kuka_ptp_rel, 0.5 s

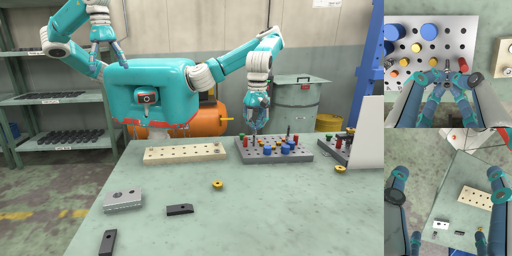R joints 121 21 -53 73 113 -115 -1, 352 40 322, 0 0 -100, 0 100 0, 126, tips 0 -73 123, 72 0 123, 0 72 123, -72 0 123. L joints 70 135 -74 127 -67 77 -16, 234 527 105, -1 0 -100, 91 -40 0, 9, tips 0 10 123, 12 0 123, 0 -13 123, -11 0 123. Torso joints 358. Base. Camera 1003 600 395, -87 -35 -36, -36 93 -4

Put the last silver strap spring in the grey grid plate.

R: PTP_REL {A1 0.00, A2 0.02, A3 0.01, A4 0.05, A5 0.02, A6 0.00, A7 0.04}
L: PTP_REL {A1 -2.96, A2 -1.61, A3 -4.48, A4 1.87, A5 -4.10, A6 -7.10, A7 1.39}
L: GRIP(0.0)
